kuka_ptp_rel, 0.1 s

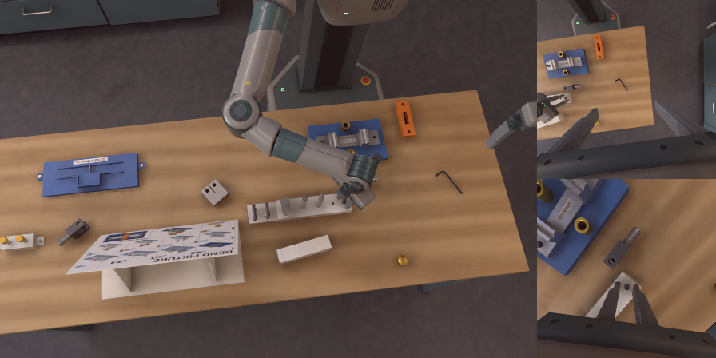R joints 79 27 -84 89 -100 91 -59, 654 -127 44, 0 0 -100, 86 51 0, 28. L joints 117 36 -95 81 -70 105 -133, 644 250 376, 0 0 -100, 0 100 0, 128. Torso joints 680. Base. Camera 1017 -410 1413, -32 4 -95, 12 99 0

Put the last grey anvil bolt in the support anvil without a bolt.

R: PTP_REL {A1 -0.11, A2 -0.01, A3 -0.05, A4 0.09, A5 -0.09, A6 -0.08, A7 0.10}
